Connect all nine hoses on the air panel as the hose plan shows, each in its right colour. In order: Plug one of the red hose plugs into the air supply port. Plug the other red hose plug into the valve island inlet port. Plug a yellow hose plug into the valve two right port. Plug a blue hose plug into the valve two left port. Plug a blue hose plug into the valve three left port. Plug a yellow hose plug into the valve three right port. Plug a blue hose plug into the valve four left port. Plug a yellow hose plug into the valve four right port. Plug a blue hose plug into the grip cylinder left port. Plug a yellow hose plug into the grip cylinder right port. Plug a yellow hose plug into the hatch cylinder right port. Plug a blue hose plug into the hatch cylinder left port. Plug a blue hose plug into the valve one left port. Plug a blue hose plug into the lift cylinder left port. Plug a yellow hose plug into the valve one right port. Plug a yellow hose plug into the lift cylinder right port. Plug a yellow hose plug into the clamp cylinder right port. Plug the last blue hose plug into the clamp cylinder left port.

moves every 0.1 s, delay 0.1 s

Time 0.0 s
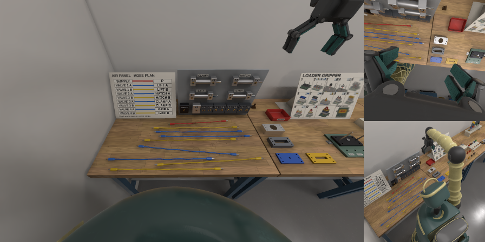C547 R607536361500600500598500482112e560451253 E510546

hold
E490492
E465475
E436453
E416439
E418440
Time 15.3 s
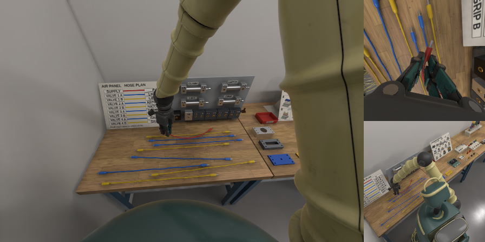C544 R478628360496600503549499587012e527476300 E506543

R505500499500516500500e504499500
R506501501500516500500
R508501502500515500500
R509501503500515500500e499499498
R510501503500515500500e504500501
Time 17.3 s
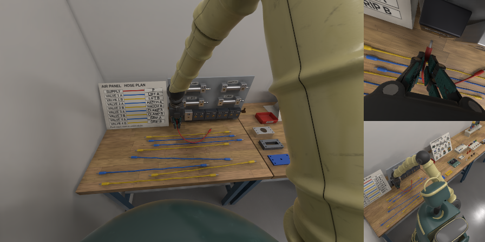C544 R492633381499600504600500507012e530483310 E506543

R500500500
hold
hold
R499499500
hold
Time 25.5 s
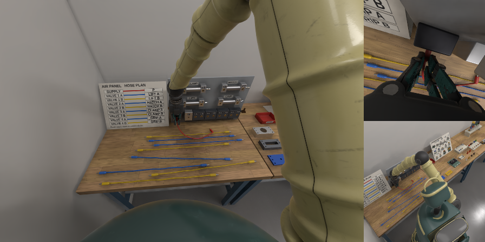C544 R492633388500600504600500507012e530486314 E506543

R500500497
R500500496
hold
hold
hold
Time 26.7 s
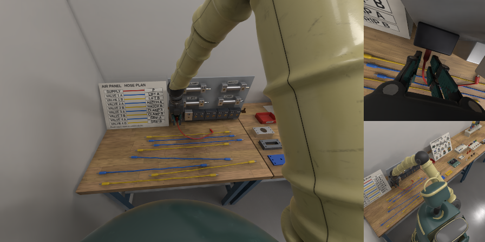C544 R492633388500600505600500507024e531486313 E506543

R500494498
R500488497
R500480494500500500505
R500478491
R500485493
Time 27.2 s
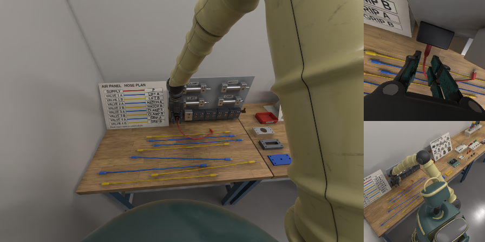C544 R492628386500600505600500507027e532483310 E506543

hold
R500500501500500500497
hold
hold
hold
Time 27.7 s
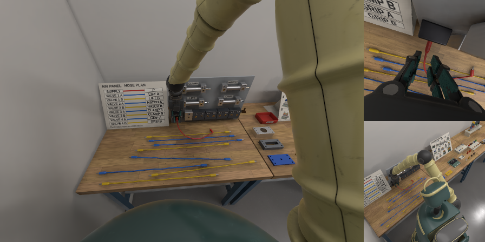C544 R492624385500600505600500507026e532480308 E506543

hold
R509499497500498500500
R519497493500495500500
R529496491500494500500
R534497490500493500500
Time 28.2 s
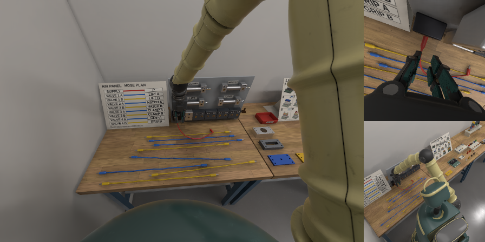C544 R498623383499600505599500511026e536479307 E506543

R538499491500491500500
R541500492500491500500
R543502494500490500500
R543503496499489499500
R543506497499489499500e541503502
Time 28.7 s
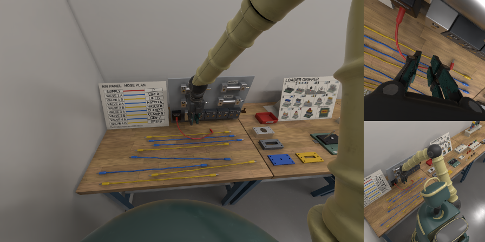C544 R520623379498600505596500528026e554475304 E506543

R542509497500489500500
R542513498500488500500
R541514499500488499500
R536514501500490499500
R532514501500492500500
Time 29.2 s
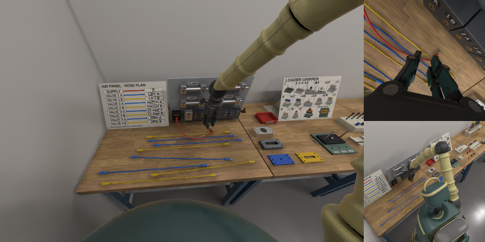C544 R543629377497600504587500549026e576479306 E506543

R525512501500494500500
R517508501500495499500
R507503501
R501501500
hold
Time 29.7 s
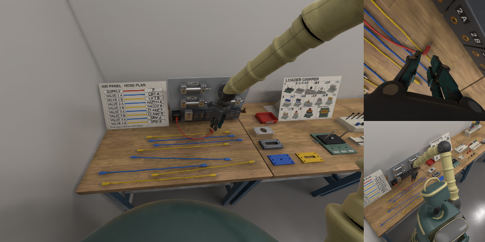C544 R552634378497600504583500556026e586483307 E506543

hold
R498502503500502500500
R495505507501505500500
R493510511501508500500
R493513512501509501503
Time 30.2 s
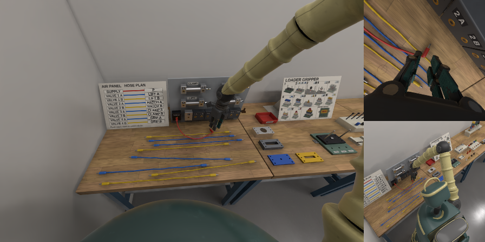C544 R551635379497600505585500553026e583483309 E506543

R494515512501510501500
R496516511501510500496
R496516510501508500500
R497515508501505500500
R500512506500503500500
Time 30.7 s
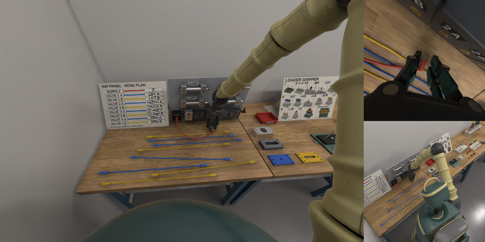C544 R549644386498600506593500538025e576488317 E506543

R500508503
R499504501
R499501500
hold
hold
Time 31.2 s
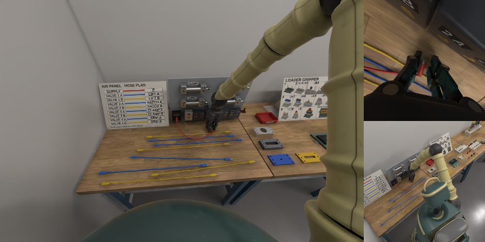C544 R548648387498600506594500535024e574491320 E506543

R500502500501500500503
R499503499500500500494
R499504499
R500503500
hold
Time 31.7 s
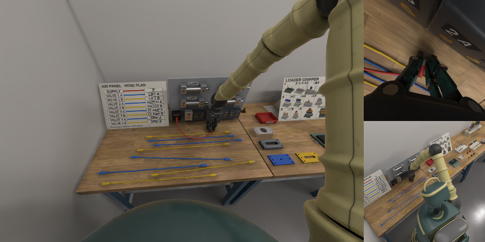C544 R548649387498600506594500535018e574492320 E506543

hold
R500500500501500500489
hold
R500501499500500500500
hold
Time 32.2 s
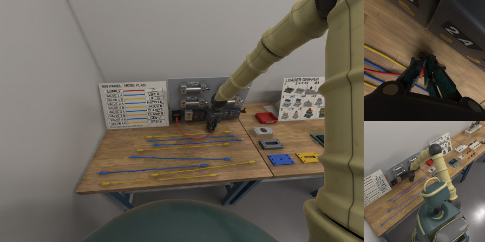C544 R548649387498600507594500535012e573492321 E506543

hold
R499500500500500500504
hold
hold
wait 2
R502497499500503500500
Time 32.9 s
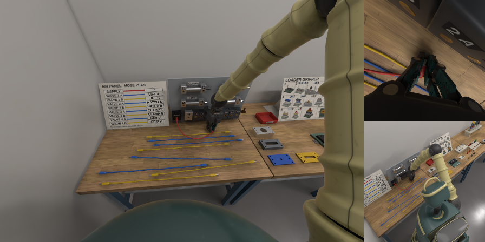C544 R548649387498600507594500535012e573492321 E506543

R503493499500506500500
R504493500500510500500
R505495500500513500500
R505498500500515500500
R506499500500516500500
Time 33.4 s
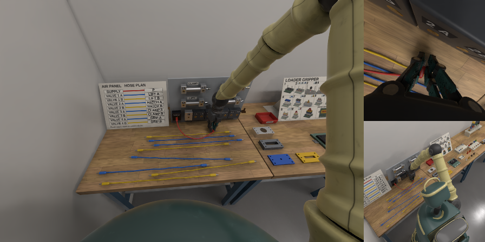C544 R550647387498600507598500522012e571490319 E506543

R506499500500517500500
R506499500500518500500
R506500500500517500500e491499500
R506500500500517500500
R506499500500517500500
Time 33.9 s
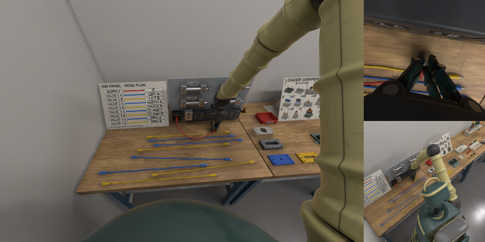C544 R554647387500600507599500490012e565488318 E506543

R506499500500517499500
R505499500500517499500
R505500500500518500500
R506500500500517500500
R506500499500517500500
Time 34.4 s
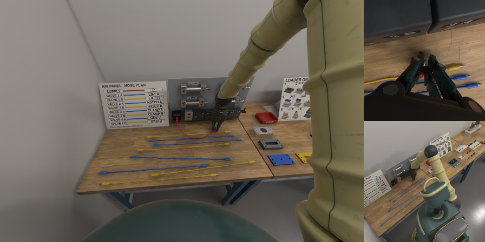C544 R557647387503600507592500461012e558488318 E506543

R505499499500517500500
R505499499500517500500
R505500500500517500500
R505500500500517500500
R504500500500517500500
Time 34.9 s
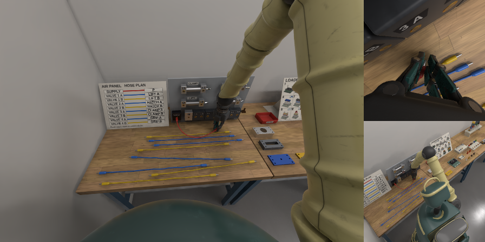C544 R560647387505600505572500431012e552488319 E506543

R504500500500517500500
R505501500500517500500
R504501500500517500500
R504500501500517500500
R504499502500518500500
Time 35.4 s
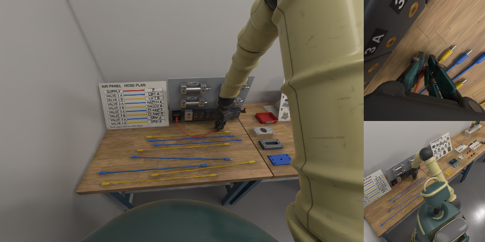C544 R562647387506600504549500413012e546489319 E506543

R503500503500517500500
R503502503500516499500e490505503
R502502502500515499500
R501502501500512500500
R500504501
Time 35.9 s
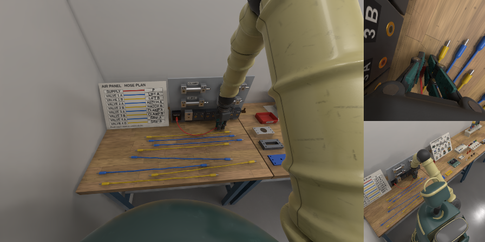C544 R564647388507600501516500401012e540492321 E506543

R500506501
R500504500500500500500
hold
hold
hold
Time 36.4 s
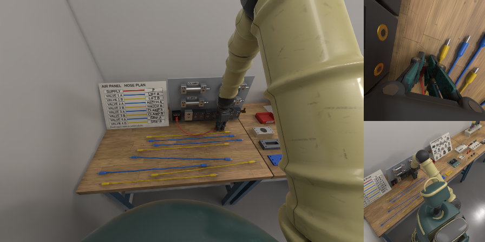C544 R564649388507600501511500401012e539493322 E506543

R500500500500500500515
R500500500500500500508
hold
hold
R500499500500500500507
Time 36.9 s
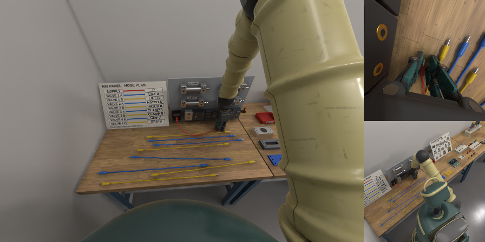C544 R564649388507600501511500401018e540493322 E506543

hold
hold
R500500500
R499500500
R496500499
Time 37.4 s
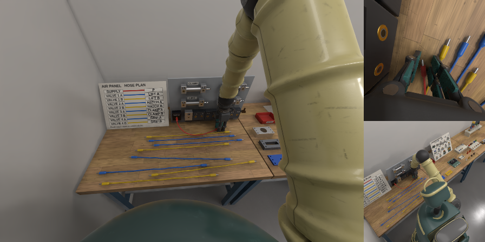C544 R564649389507600501511500401027e540493322 E506543

R492499499
R489499499500500501500
R487499499
R486500498
R486500498
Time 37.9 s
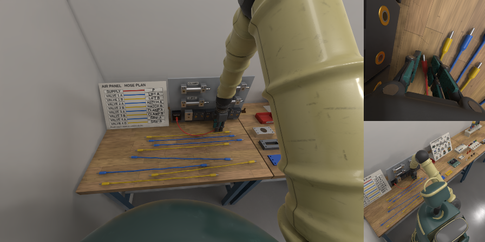C544 R560649388506600501511500401027e537493322 E506543

R487500498
R490500499
R493500499
R494500499
hold
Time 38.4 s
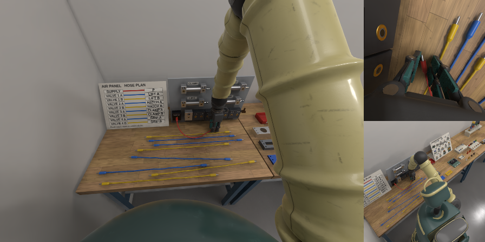C544 R554649387506600501511500401027e533493321 E506543

hold
hold
R500500500500498500500
R499500500500495500504
R499500499500492500500
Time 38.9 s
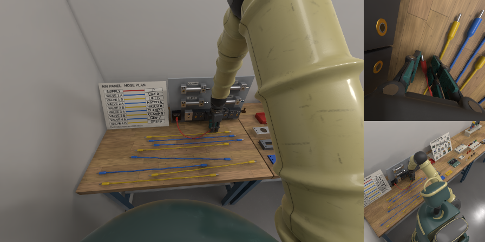C544 R553649387506600501512500401027e533493320 E506543

R499500499500491500500
R498500499500490500500
R497500499500489500500
R497500498500488500500
R497501498500488500500
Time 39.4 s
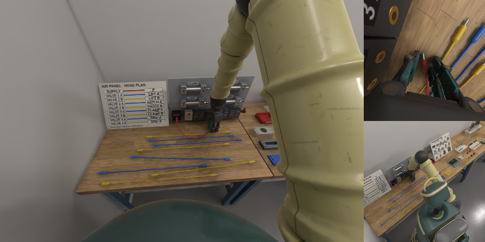C544 R552649387506600502529500404031e536492320 E506543

R496501497500488500503
R496501497500488500497
R495500496500489500500
R494500496500490500495
R493500496500494500500
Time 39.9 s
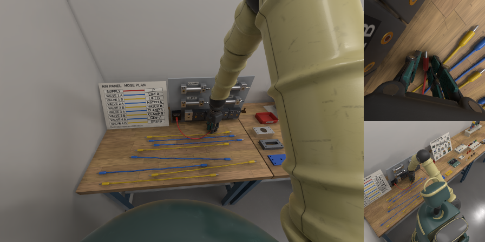C544 R550649386505600503550500413029e539490320 E506543

R493500495
R493500495
R494500496
R496500498
R497500498
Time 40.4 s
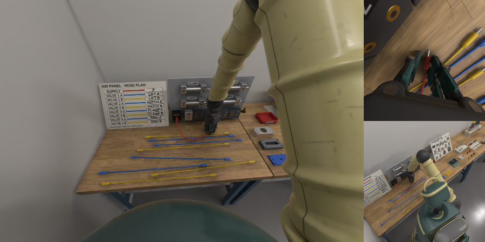C544 R547649383505600503555500416027e538489319 E506543

hold
hold
hold
hold
R501500499500500500491
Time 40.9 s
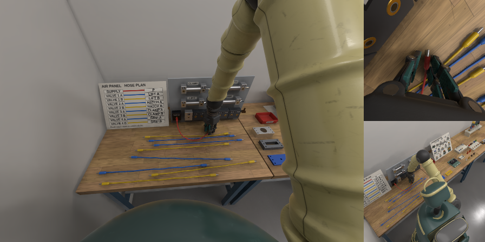C544 R546649383505600503554500416027e537489318 E506543

R501500498500500500481
hold
hold
hold
R500500500500500500495
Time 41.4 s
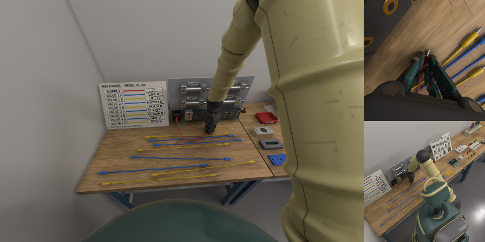C544 R546650382505600503555500416012e538489318 E506543

hold
R500500500500500500504
hold
hold
hold
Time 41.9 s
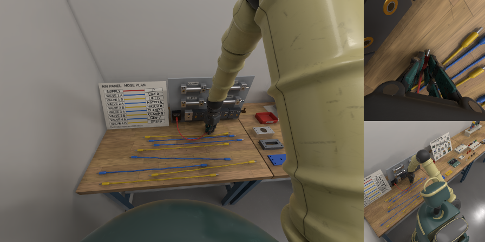C544 R546650382505600503555500416012e538489318 E506543

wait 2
R500492498
R500485496
R500485493500503500500
R500489490500507500500
R500494486500511500500
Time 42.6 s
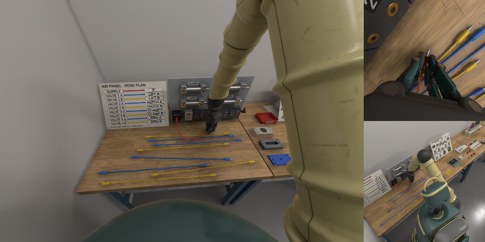C544 R546645380505600503552500415012e537486315 E506543

R499495482500514500500
R498496478500516500500
R498497476500516500500
R498498475499515500500e495492489
R498499473499515500500e502491490
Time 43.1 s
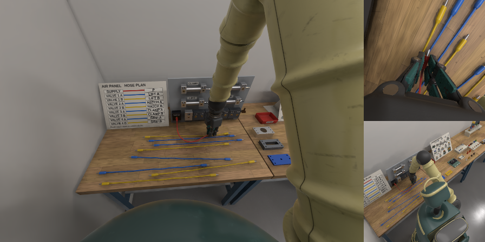C544 R546642369506600502527500404012e531482309 E506543

R498499473500516500500e503491490
R497499473500515500500
R496501472499515500500e499493491
R494503471500515500500e502493492
R494505471500515501500
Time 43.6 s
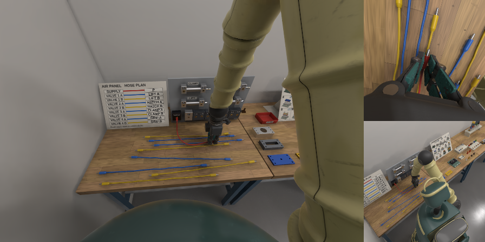C544 R544643354507600500498500400012e531477303 E506543

R494506473500515501500e501497496
R495508479499512500500
R497510486499509500500
R499511493
R500511497500501500514
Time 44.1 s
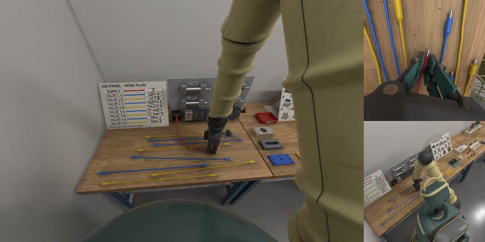C544 R541647343506600499477500403012e530477302 E506543

R500507499
hold
hold
hold
hold
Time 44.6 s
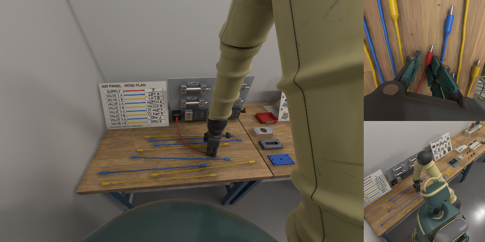C544 R541650342506600499476500403026e529478304 E506543

hold
hold
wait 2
R498500500e504500501
R496500501
R495500501e502500501
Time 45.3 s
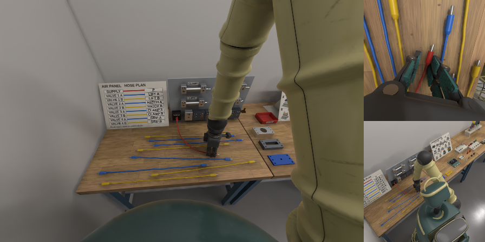C544 R541650342506600498476500403026e530478304 E506543

R494500501
R496500501
hold
hold
hold
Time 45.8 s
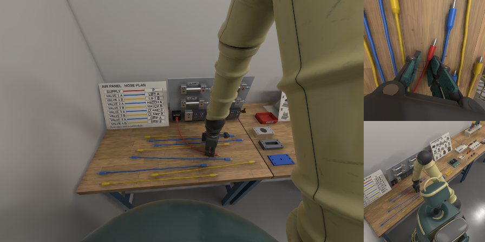C544 R539650343506600498476500403026e530479305 E506543

R500500500500500500490
R500500500500500500474
hold
hold
hold
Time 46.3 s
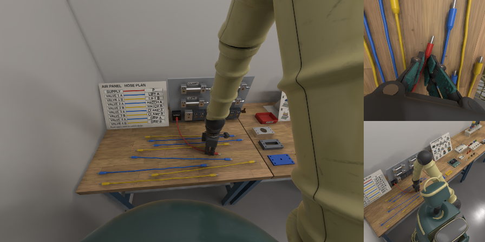C544 R539650343506600498476500403012e530479305 E506543

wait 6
R503500499
R506500498
R507500498
R506500499500500500514
R504500499500500500504
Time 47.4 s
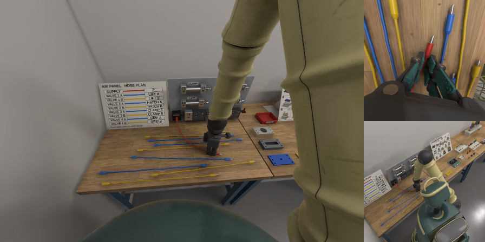C544 R541650342506600499476500403012e532478305 E506543

hold
hold
hold
hold
hold
R501499500
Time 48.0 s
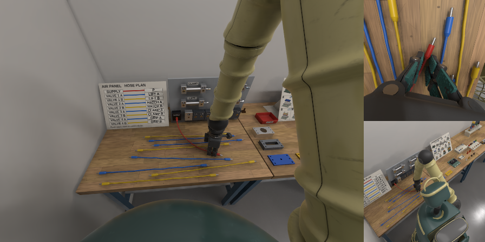C544 R542650342506600498476500403016e533478305 E506543

R503499499
R504500499
R503500499
R502500499
hold
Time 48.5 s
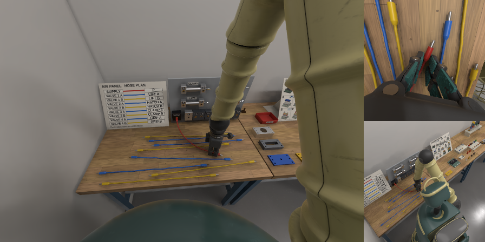C544 R544650342506600498476500403016e534478305 E506543

hold
hold
R499500500
R499500500500500500484
R499500500
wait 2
